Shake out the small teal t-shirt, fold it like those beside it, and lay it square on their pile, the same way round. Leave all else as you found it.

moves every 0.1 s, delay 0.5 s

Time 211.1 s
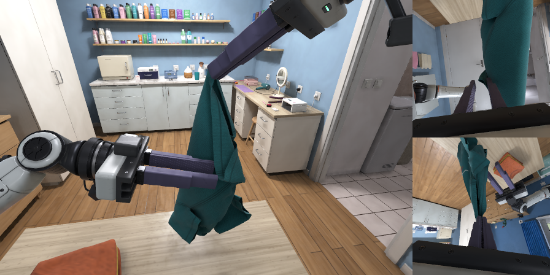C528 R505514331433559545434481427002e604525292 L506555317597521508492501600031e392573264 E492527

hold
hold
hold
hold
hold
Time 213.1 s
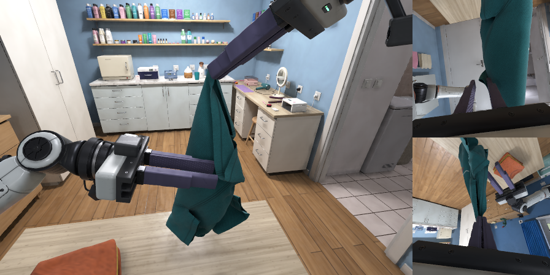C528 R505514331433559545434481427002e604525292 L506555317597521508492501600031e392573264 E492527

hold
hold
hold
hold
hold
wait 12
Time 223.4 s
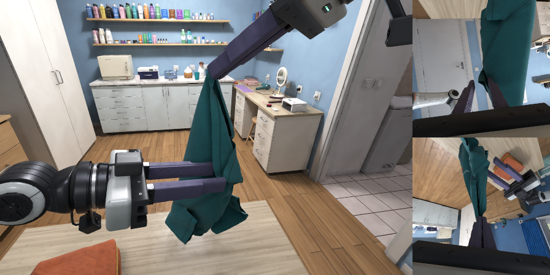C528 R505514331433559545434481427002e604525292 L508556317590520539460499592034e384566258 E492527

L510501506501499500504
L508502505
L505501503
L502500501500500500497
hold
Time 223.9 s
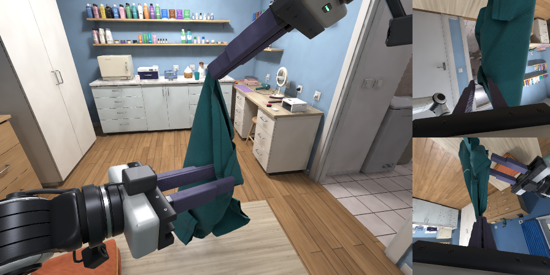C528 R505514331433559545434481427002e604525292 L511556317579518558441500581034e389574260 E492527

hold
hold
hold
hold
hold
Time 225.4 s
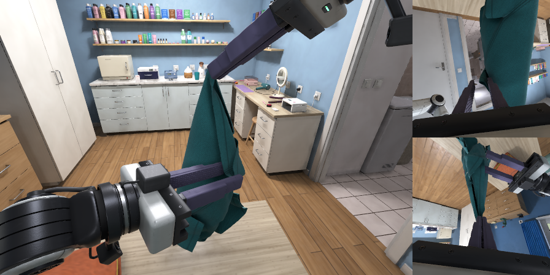C528 R505514331433559545434481427002e604525292 L514556319579518559440500580035e393576264 E492527

hold
hold
hold
hold
hold
hold
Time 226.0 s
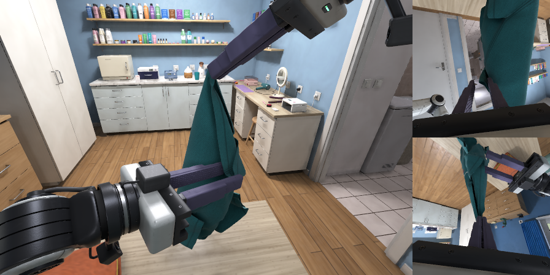C528 R505514331433559545434481427002e604525292 L514556319579518559440500580035e393576264 E492527

hold
hold
hold
hold
hold
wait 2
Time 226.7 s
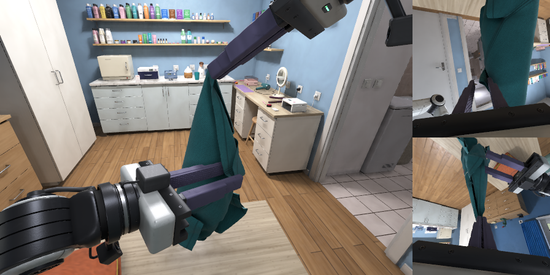C528 R505514331433559545434481427002e604525292 L514556319579518559440500580035e393576264 E492527

hold
hold
hold
hold
hold
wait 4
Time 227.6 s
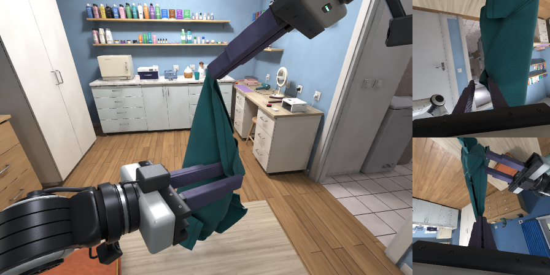C528 R505514331433559545434481427002e604525292 L514556319579518559440500580035e393576264 E492527

hold
hold
hold
hold
hold
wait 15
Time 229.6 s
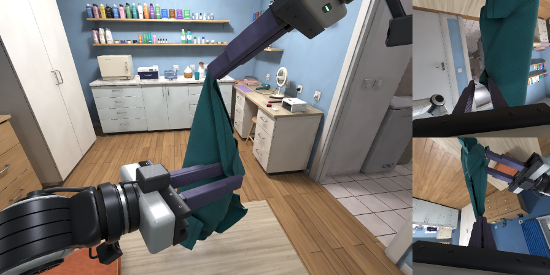C528 R505514331433559545434481427002e604525292 L514556319579518559440500580035e393576264 E492527

hold
hold
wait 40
L500500500500500500490
L501500500500500500484
L502499501
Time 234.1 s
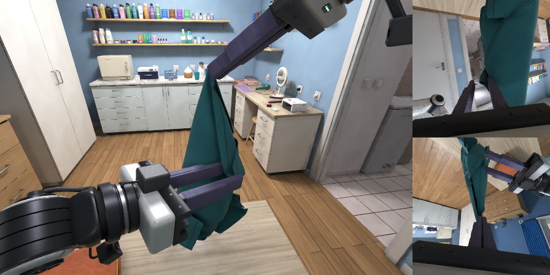C528 R505514331433559545434481427002e604525292 L514556319579518559440500580035e393576264 E492527

hold
L502500501
L504501501
L506501502
L506501502
L504500501
hold
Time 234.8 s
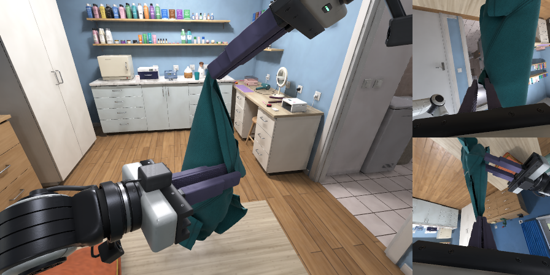C528 R505514331433559545434481427002e604525292 L515556319579518559441500580019e394576264 E492527

hold
hold
hold
hold
hold
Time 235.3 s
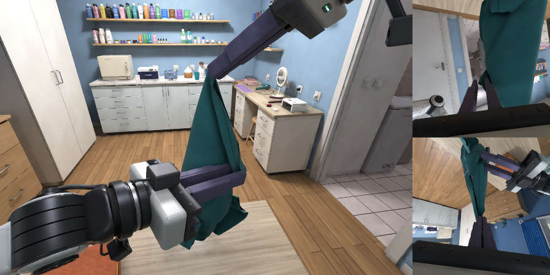C528 R505514331433559545434481427002e604525292 L517556320579518559441500580019e396577266 E492527

hold
hold
hold
hold
hold
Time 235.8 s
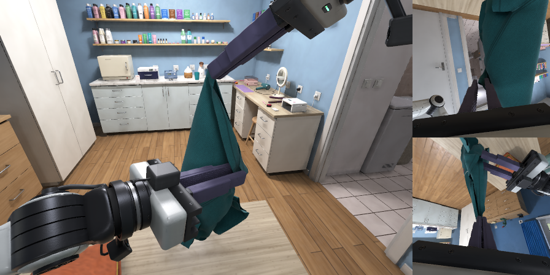C528 R505514331433559545434481427002e604525292 L517556320579518559440500580019e397577266 E492527

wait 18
L501500501500500500490
L502500501500500500490
L502501501500500500490
L502501501
L501501501500500500495
L500500500500500500495
L500500500
hold
hold
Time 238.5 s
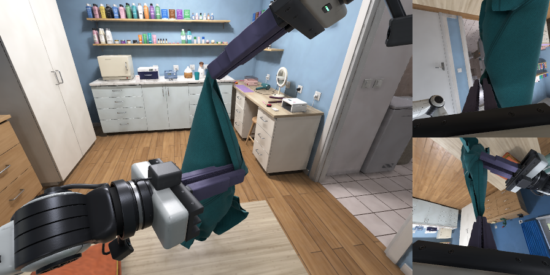C528 R505514331433559545434481427002e604525292 L518556320579518559441500580010e397577266 E492527

hold
hold
hold
hold
hold
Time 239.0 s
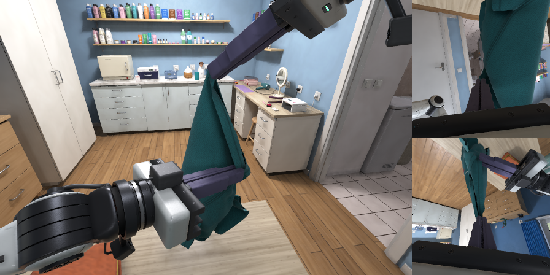C528 R505514331433559545434481427002e604525292 L518557320579518559440500580002e397577267 E492527

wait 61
R500501501501499501500 L492498497499500501500
R501502501502498501500 L483495494498500502500
R502503501502497501500 L475491491498500502500
R502505501503497502500 L471488490498500503500
R503506502504496502500 L472486492498500504500
R505506502504496502500 L475485494497501504500
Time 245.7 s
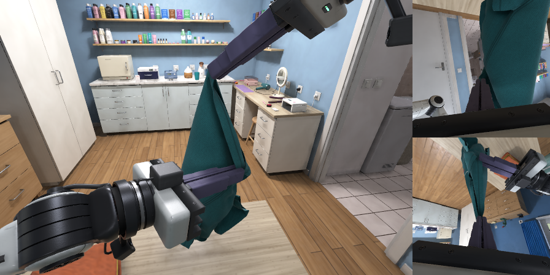C528 R505514331433559545434481427002e604525292 L518557320579518559441500580002e397577267 E492527

R508508501504496502500 L477483496496501504500
R509510500504495503500 L477479498496500505500
R511512500505494503500 L478477499497500505500
R512513500505495502500 L479475500497500505500
R510515500504495502500 L481473500496500505500
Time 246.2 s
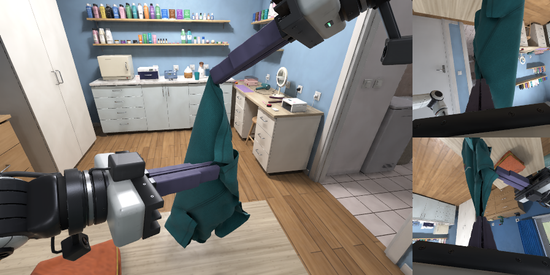C528 R506516332429555544439483423002e608530291 L505551316578524558440500580002e386567260 E492527

R508516499504494503500 L485471500496500505500
R506517498505494503500 L491470501496500505500
R501517497505495502500e509519490 L497471503496500505500
R493514494505494500500e487535511 L499478503497500504500e509478510
R495510498503496501500e466557526 L500485503
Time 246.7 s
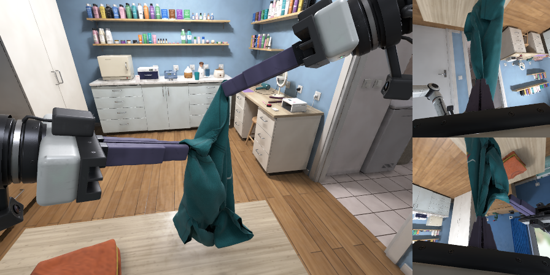C528 R511522332423548542446488416002e616539285 L493540315575534556441500580002e379553255 E492527

R502508504500500502500e467552520 L499488504499500502500
R505505504e481528509 L500489504499500502500
Re492510503 L502490502499500502500
R500500500500500500500
hold
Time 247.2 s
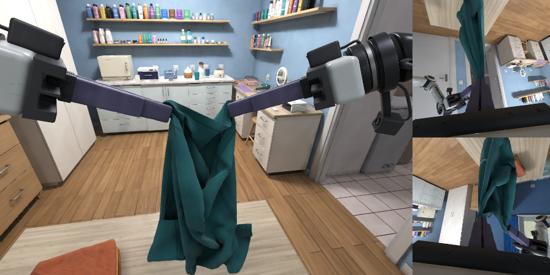C528 R512530331417541538456494410002e619552282 L488525316572545553441500581002e382541260 E492527

hold
hold
hold
hold
R500500499
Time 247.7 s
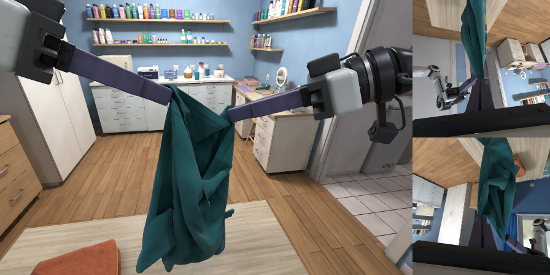C528 R513532332416539538456493410002e610566287 L488520317571549552441500581002e385536263 E492527

hold
hold
hold
hold
hold
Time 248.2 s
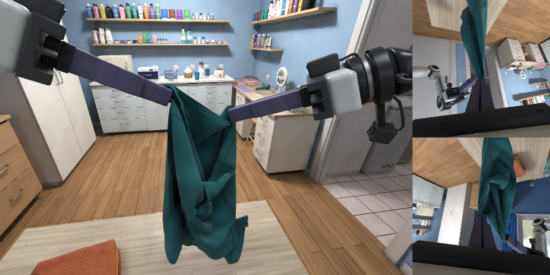C528 R513532332416539537457493410002e610566287 L488520317571548552441500581002e385536263 E492527

hold
hold
hold
hold
hold
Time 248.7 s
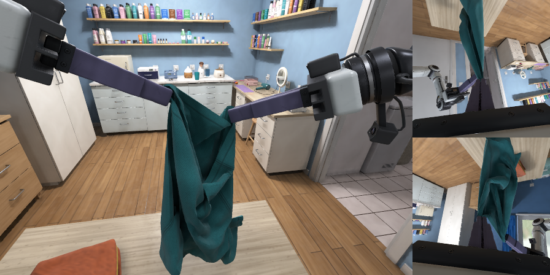C528 R513532331416539537457493410002e610566287 L488520317571548552441500581002e385536263 E492527

hold
hold
hold
hold
hold
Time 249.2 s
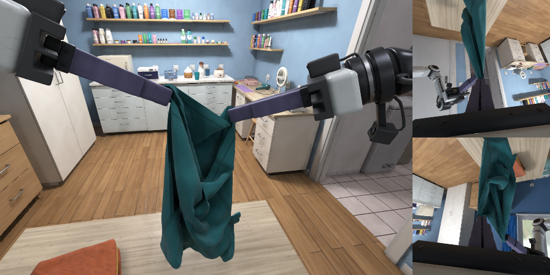C528 R513532331416539537457493410002e610566287 L488520317571548552441500581002e385536263 E492527

hold
hold
hold
hold
hold
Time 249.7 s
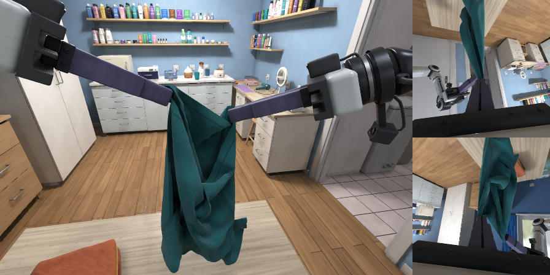C528 R513532331416539537457493410002e610566287 L488520317571548552441500581002e385536263 E492527

hold
hold
hold
hold
hold
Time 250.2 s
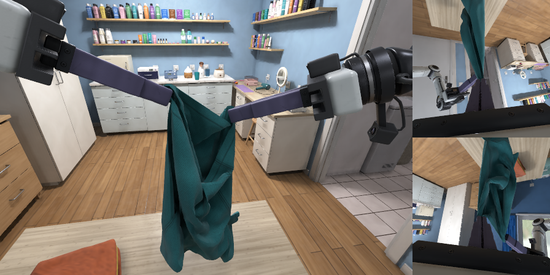C528 R513532331416539537457493410002e610566287 L488520317571548552441500581002e385536263 E492527

hold
hold
hold
hold
hold
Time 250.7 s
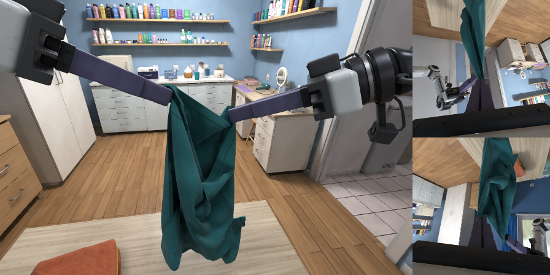C528 R513532331416539537457493410002e610566287 L488520317571548552441500581002e385536263 E492527

hold
hold
hold
hold
hold
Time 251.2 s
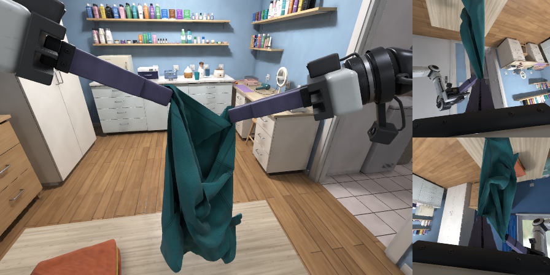C528 R513532331416539537457493410002e610566287 L488520317571548552441500581002e385536263 E492527

hold
hold
hold
hold
hold
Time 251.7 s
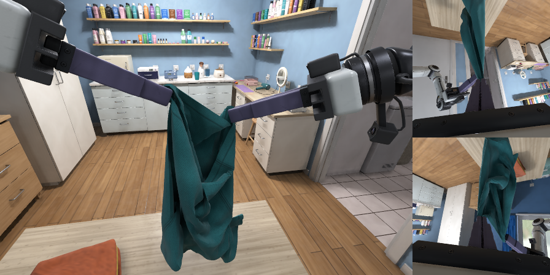C528 R513532331416539537457493410002e610566287 L488520317571548552441500581002e385536263 E492527

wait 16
R500500500500500500518
hold
hold
hold
hold
hold
R500500500500500500510
hold
hold
hold
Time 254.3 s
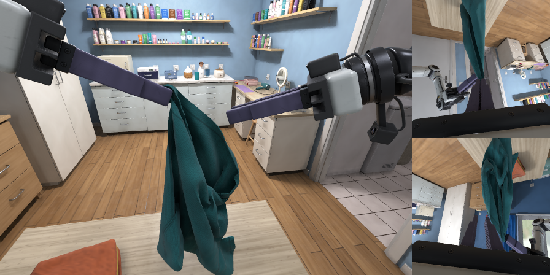C528 R513532331416539537457493410020e610566287 L488520317571548552441500581002e385536263 E492527

R506497496497501502505
R519490489492503505500
R527487486487504507510 L500499500
R523491488485504507500
R516497493485504507500 L499498500
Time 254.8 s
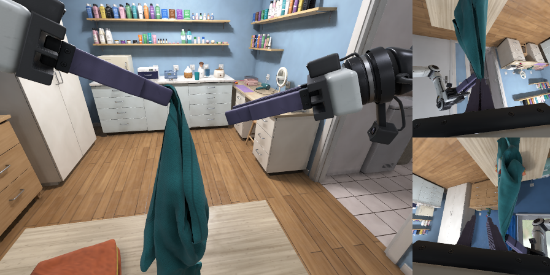C528 R513532331416539537457493410030e610566287 L488520317571548552441500581002e385536263 E492527

R512503496485505507500 L499498500
R510507496485504507500 L500496500499499501500
R509509496485504507500 L501495500
R508511497485504507500 L501495500
R507513497485504507500e505513487 L499494501
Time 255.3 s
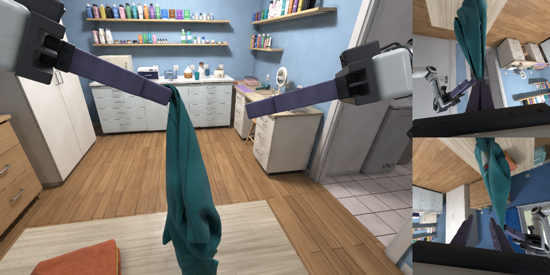C528 R522528327414538535453474415045e616565282 L488520317571548552441500581002e385536263 E492527

R506514497485504507500 L499493501
R505515498485504507500 L501493501500500501500
R505515498485504507500 L501494501
R504515498485504507500 L501494501
R502514497485504507500 L500493501499500500500
